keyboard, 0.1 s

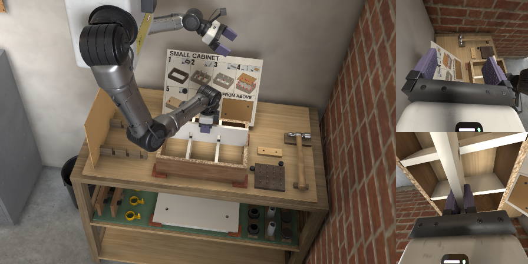R 97 1233 1188, 0 100 0, 11 0 99, 12. L 178 982 1414, 86 44 -24, -30 6 -95, 94. Base. Camera 1416, 4 73 69, 100 -5 0

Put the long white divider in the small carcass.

R> f2 x6
